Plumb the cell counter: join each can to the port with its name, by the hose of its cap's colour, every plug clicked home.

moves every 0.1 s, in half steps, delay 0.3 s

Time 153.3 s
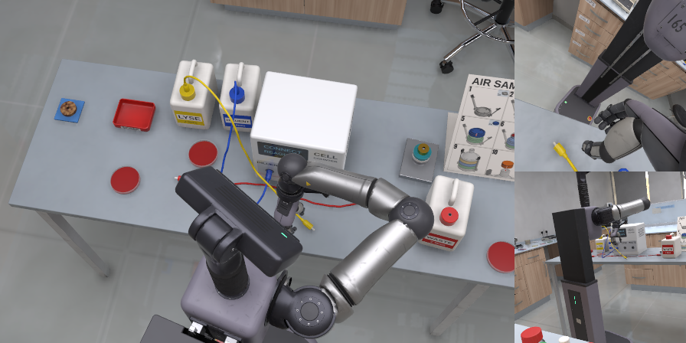C565 R506886394528594518446531422030t512518604i517561605m503561605r489561602e562820369

hold
hold
hold
hold
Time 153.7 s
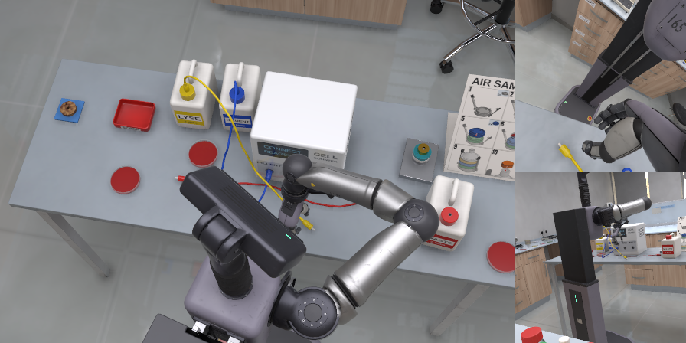C565 R507886393528594518446531422030t512518604i517561605m503561605r489561602e565820368

hold
R501520506
R504544514500502500500
R508574525500504500500
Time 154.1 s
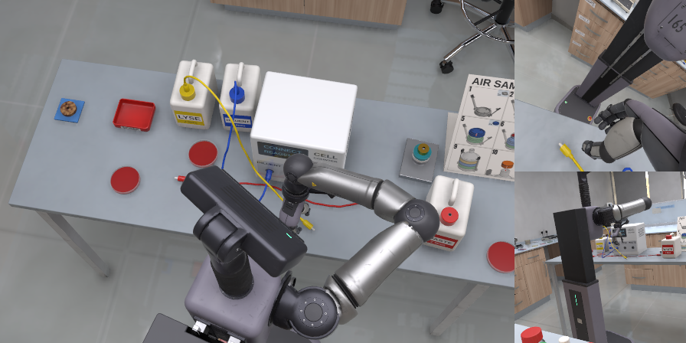C565 R508886393528594518446531422030t512518604i517561605m503561605r489561602e565820367

R510592533500506500500
R513602536499506498500
R514602533499506498500
R512590528502504499500
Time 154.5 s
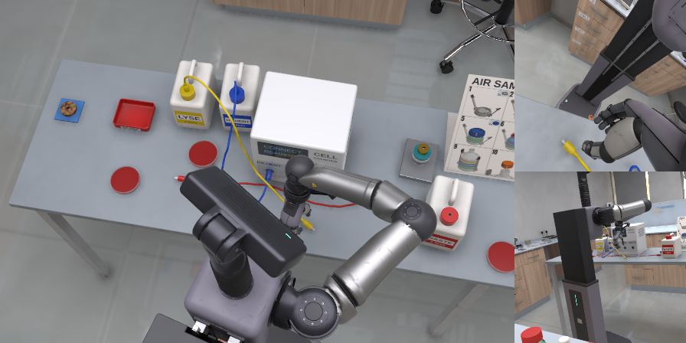C565 R509894396528594517444531423030t512518604i517561605m503561605r489561602e565823369

R506576519
R503556512
R500540504
R499522503
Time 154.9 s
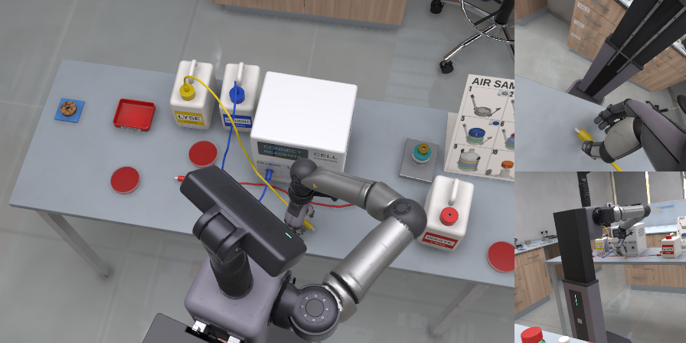C565 R511911402529594516442531424030t512518604i517561605m503561605r489561602e562832373

hold
hold
hold
Rt500505500i500496500m500497501r500496501
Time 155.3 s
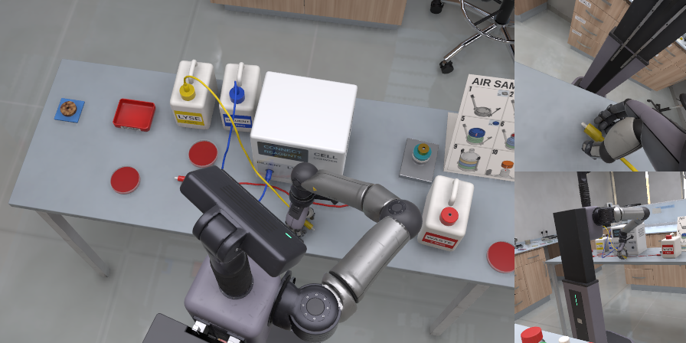C565 R512918403529594516442531425029t512518604i517561605m503559605r489561602e560836374

hold
Rt500505500m500496501r500496500
Rt500504500i500496500m500496500r500495500
Rt500504500i500496500m500496500r500495500
Rt500504500m500496500r500495500
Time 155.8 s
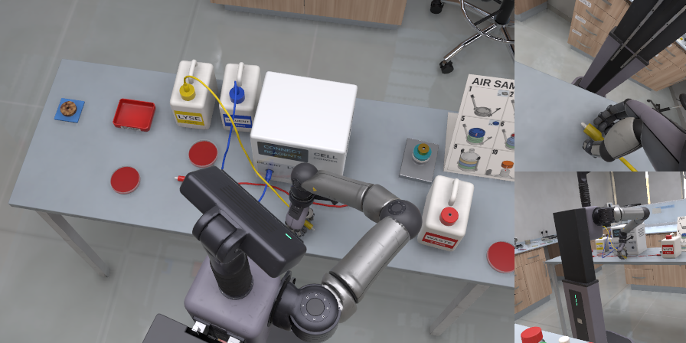C565 R511918403529594517442531425024t513521604i517558605m503557605r489558602e560836374

Rt500504500i500496500m500496500r500495500
Rt500504500i500496500m500496500r500495500
R497498499t500499500i500501500m500495500r500495500
R497496499t500505498i500499499m500499499
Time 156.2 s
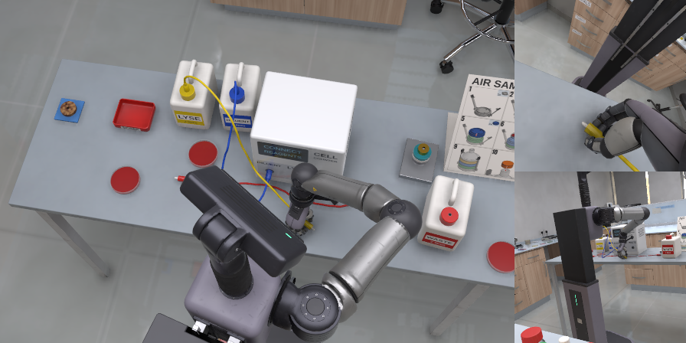C565 R512918403529594517442531425015t513526604i517554605m503552605r489553602e560836374

R495496493496498502500t501511496i500496498
R489496485491494504500t501516495i500493498m500498498
R481498476484488509500t501513496
R475500467478482514500i500492498m500495498
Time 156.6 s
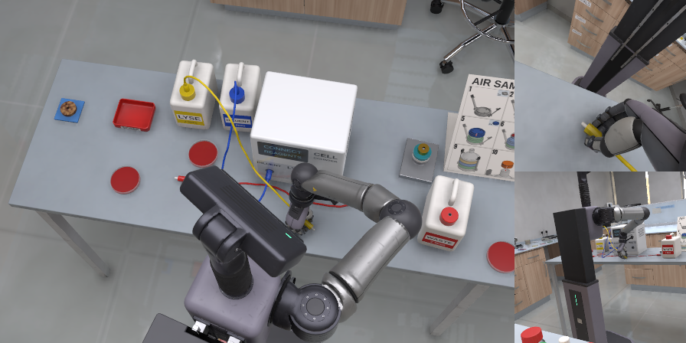C565 R512918403529594517442531425013t513525605i517553605m503549606r489547602e560836374

R472500466474480515500
R475502467472480516500t500510497
R478502475478482514500
R485502480483486512500
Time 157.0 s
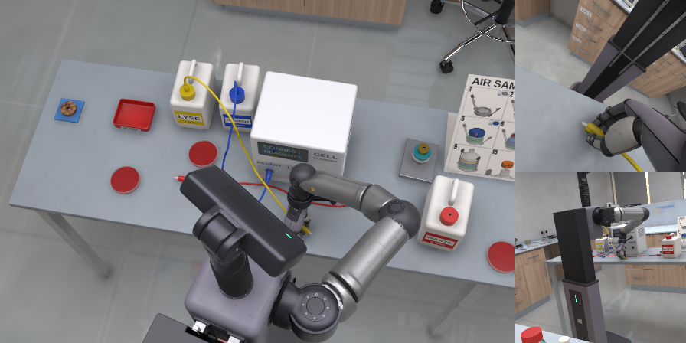C565 R509918399524596511445523419010t513530604i517553605m503551605r489547602e559837374

R488500488490492507500t500506498i500496499m500498499
Rt501500500i500501500m500501500
R495502498498498501500t500499500i500502500m500502500r500502500
Rt500498500i500503500m500503500r500503500e499510498
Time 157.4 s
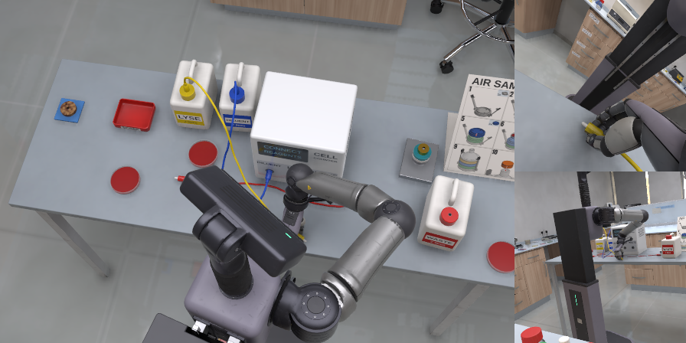C565 R505918394515599500453507412010t513529604i518552605m503550605r489547602e557841376

Rt500497500i500504500m500503500r500505500
hold
Rt500497500i500501500m500503500r500505500
Rr500506500
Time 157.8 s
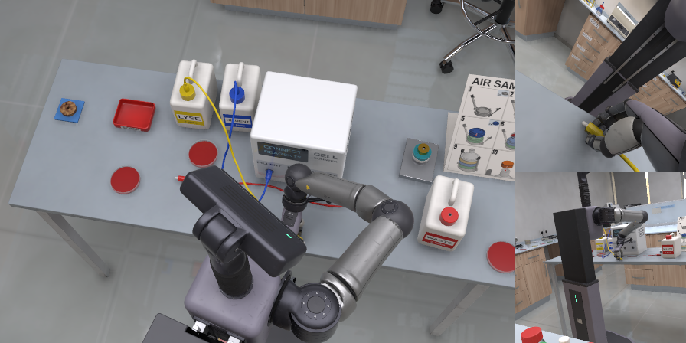C565 R505918394514599497455504411014t513527604i518554605m503553605r489548602e557842376

hold
hold
hold
R498500496
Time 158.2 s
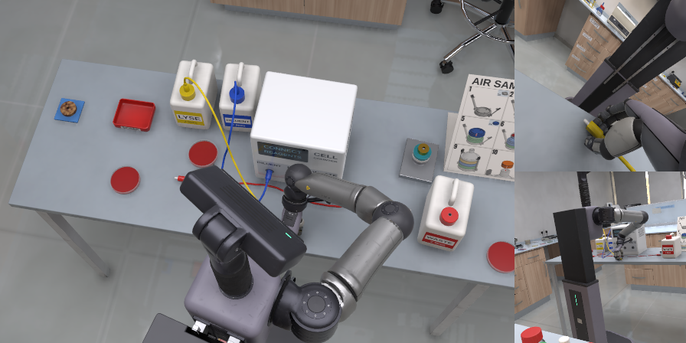C565 R505918394514599497455504411019t513524604i518557605m503556605r489554602e557842376

R497500493
hold
hold
R497500499
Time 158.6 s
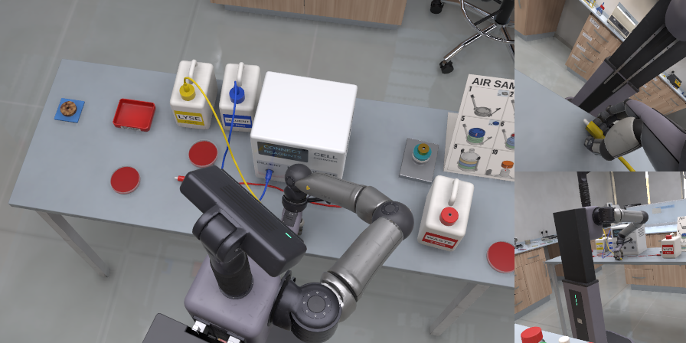C565 R505918393514599498455504411020t513524604i518557605m503556605r489557602e557842376

Rt500503500i500497500m501496500r500496500
Rt500504500i500496500r500495500
Ri500496500m500496500
Rt500503500i500495500m500496500r500495500
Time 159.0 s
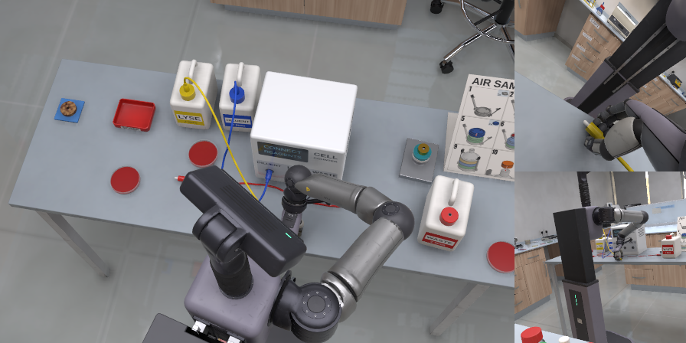C565 R504919393514599498455504411020t513524604i518557605m503556605r489557602e557842375

Rt500498500i500501500m500496500r500495500
Ri500501500m500496500r500495500
Rm500495500r500495500
Rt500505499i500496499m500500499r500498500
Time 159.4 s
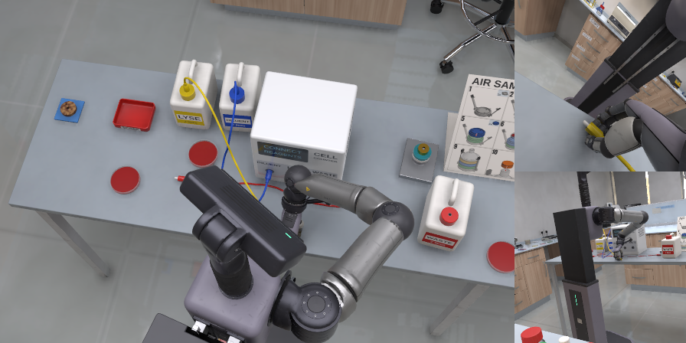C565 R504919393514599498455504411014t513526604i518553606m503552605r489552602e557842375

Rt501513497i499492498m500499499
Rt502519494i499488496m500498498
Rm500496498
Rt501513495i500491497m500497499r500499500
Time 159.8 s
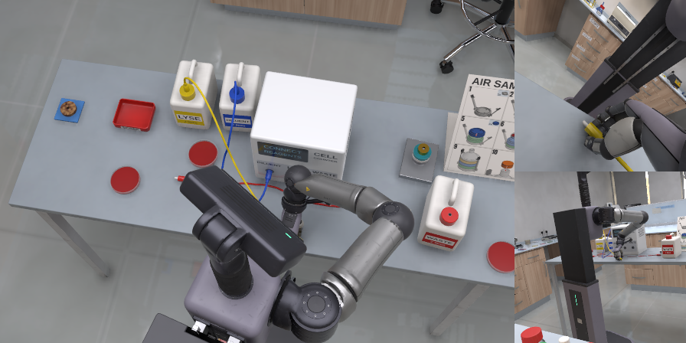C565 R504919393514599498455504411013t513524604i518554605m503547605r489546602e557842375

hold
Rt501506498m500499500
Rt501507498r500498500
Ri499493498m500498499
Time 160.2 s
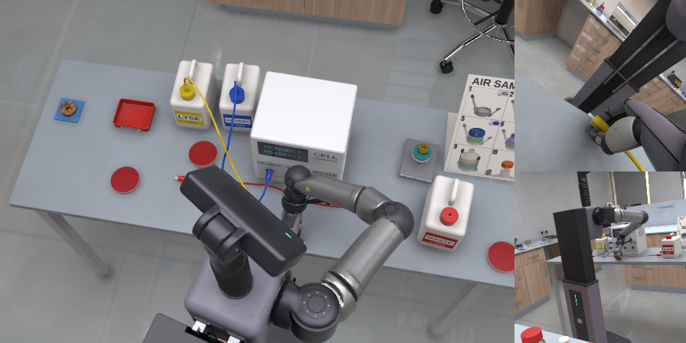C565 R504919393514599498455504411000t514538601i517546603m503545603r489546602e557843375

R498496501t501507497m500498500
R498486501t501507497r500499500
R498476501t501508497i500492498m500498500r500499500
R498464501i500492497
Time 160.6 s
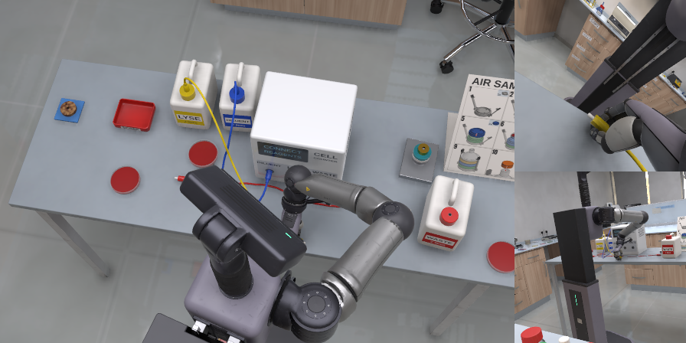C565 R504919393514599498455504411000t513539601i518546604m503545603r489544602e557843375

R498458501i500491497r500498500
R498460501t502509496m500498499
R498468501t502510496
R499482498
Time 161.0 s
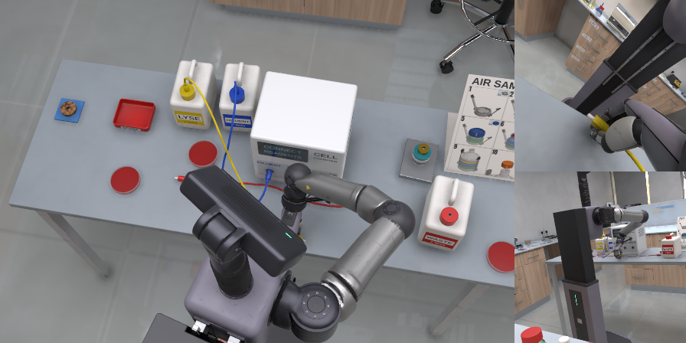C565 R504916393514599498455504411000t513538601i517546605m503543603r489543602e558841375

hold
Ri499490497m501498500
R497498499
Ri499490496r500499500
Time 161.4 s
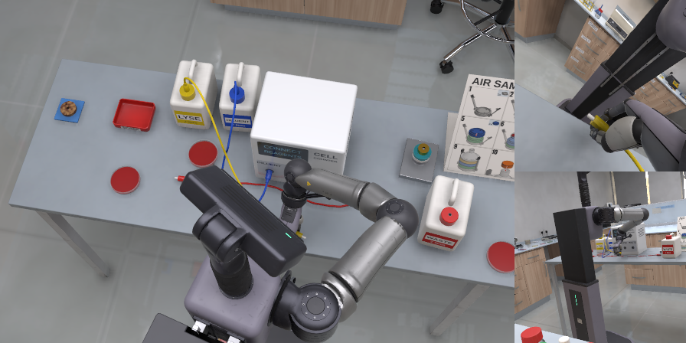C565 R504910393514599498455504411000t513539602i517546605m503543603r489541602e559838375

Ri500489496m500497499
Rt502511496
R498504501i500490496
R499520503t502511495r500499500
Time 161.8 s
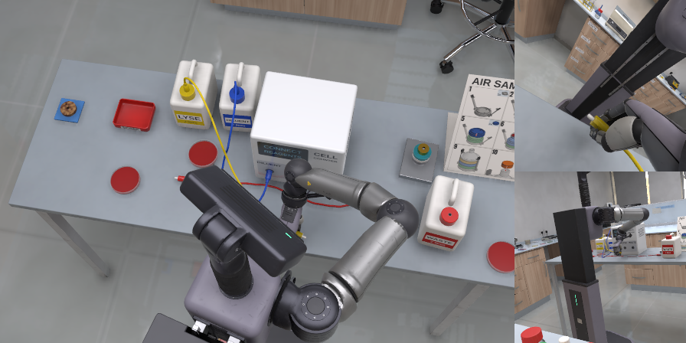C565 R504910393514599498455504411000t513538602i517546605m504542604r489541602e559837375

R502538506t502512495i499489495m500497499
R502546506
R502542504
R498526501
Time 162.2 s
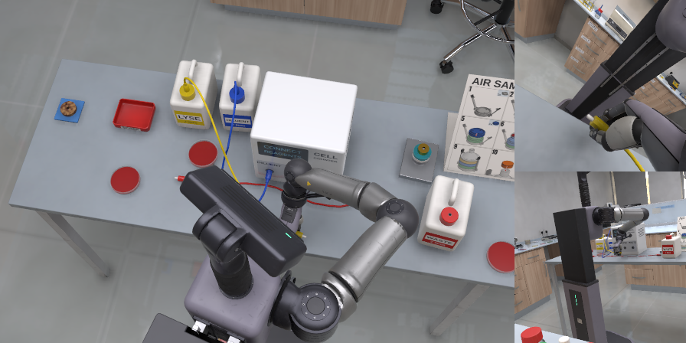C565 R504911393514599498455504411000t513538602i518545605m504541604r489540602e559838375

Rt501508497i498492497m500499499
R497502499500500500500t500502499i499498499
Rt500499500i500501500m500501500r500501500
Rt500498500i501502500m500502500r500503500
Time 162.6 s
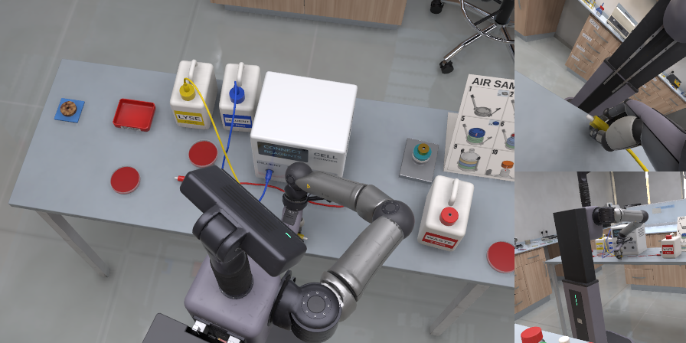C565 R505918394514599497455504411000t513539602i519545605m503541604r489540602e557842376

Rt500497500i501503500m500504500r500504500
Rt500495500i500504500m500506500r500506500
Rt500492501i499505500m500509501r500511500
Rt500492501
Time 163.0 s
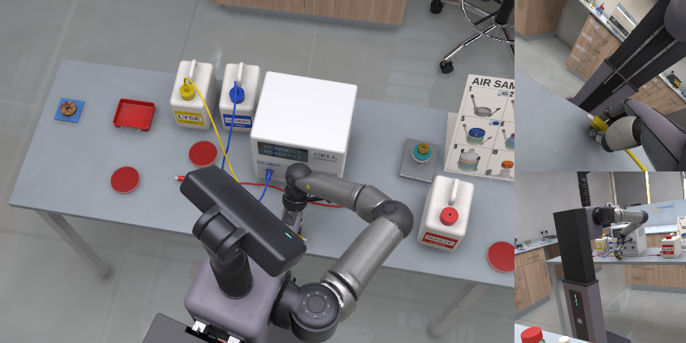C565 R505918394514599497455504411000t513537603i519547605m503542604r489541602e557842376

Rt500493501m500505501
hold
Rt500493501i500505500m500505500r500505500
hold
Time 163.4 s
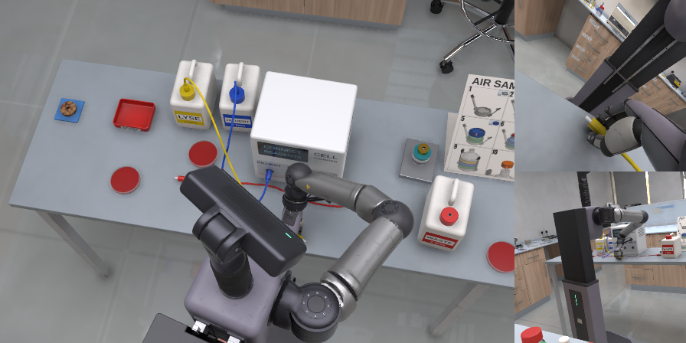C565 R505918394514599497455504411009t513530603i518552605m503550605r489550602e557842376

hold
Rt500499500i499501500
hold
hold
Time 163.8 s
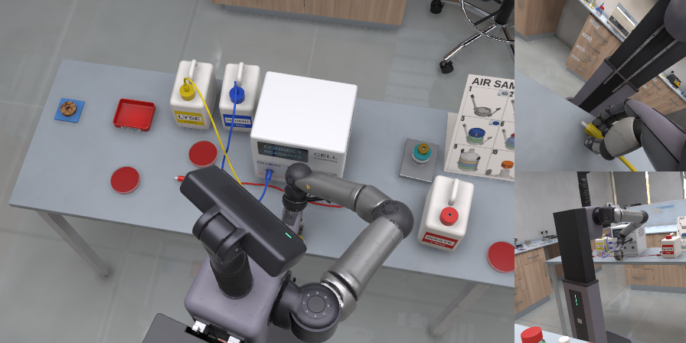C565 R505918394514599497455504411020t513523604i518556605m503555605r489556602e557842376

hold
hold
hold
R497500499503502507500
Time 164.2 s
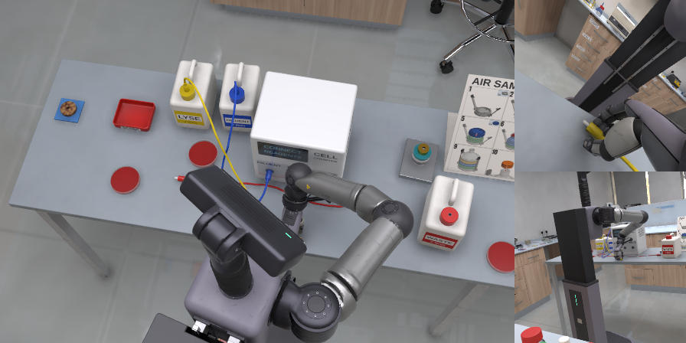C565 R505918394514599497455504411022t513522604i517557605m503556605r489557602e557842376

R498500496506506515500
hold
hold
R497498499
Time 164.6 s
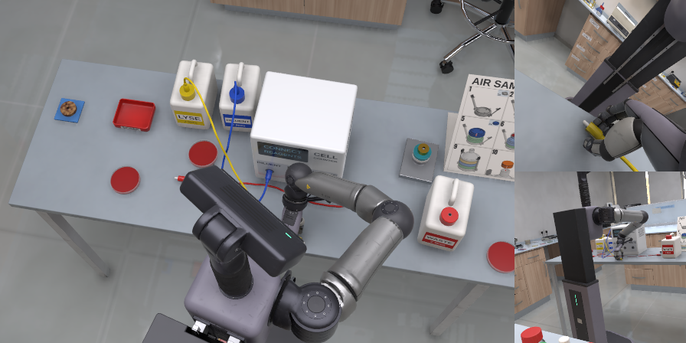C565 R505918394513599498455504411022t513522604i517557605m503556605r489557602e557842376

R496498502501500502500
Rt500504500i500496500m500497500r500496500
Rt500505500m500496500r500495500
R499498498i500495500m500496500r500495500
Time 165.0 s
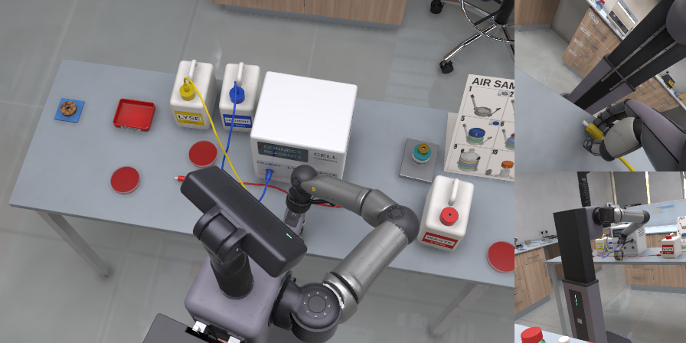C565 R505918394507600500452503412022t513522604i517557605m503556605r489557602e560842373

Rt500504500i500495500m500496500r501495500
Rt499504500i500495500m500496500r500495500
Rt499499500i501500500m500495500r500495500
Rt500504499i500498499m500499500r500496500
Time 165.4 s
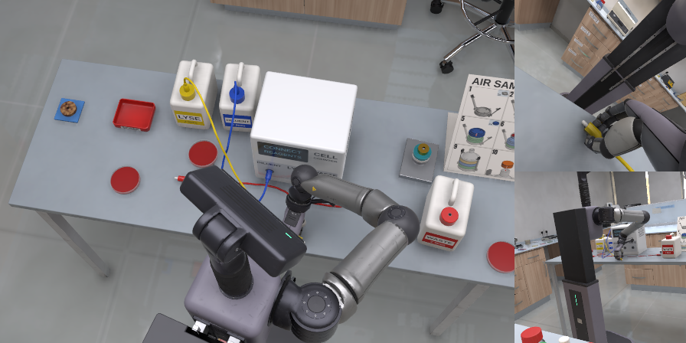C565 R504918394506600500452503412015t513526604i517553605m503553605r489553602e560842373

Rt501511497i500494498m500499499
Rt502519494i499490497m500498498
Rt502518493i500489496m500496497
Rt502518494i499488496m501494498r500496499
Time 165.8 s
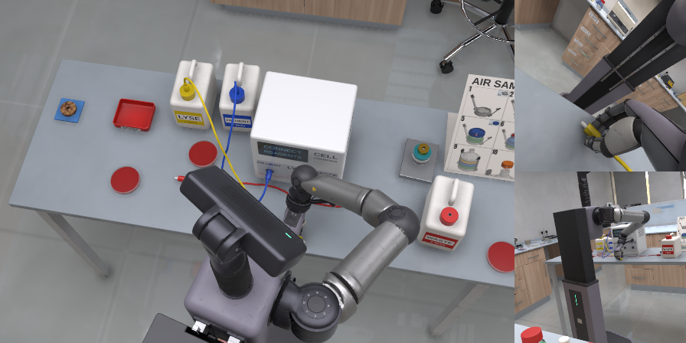C565 R504918394507600500452503412013t513525605i518552605m503550606r489547602e560842373

hold
hold
Rt501518493m500494498r501497499
hold
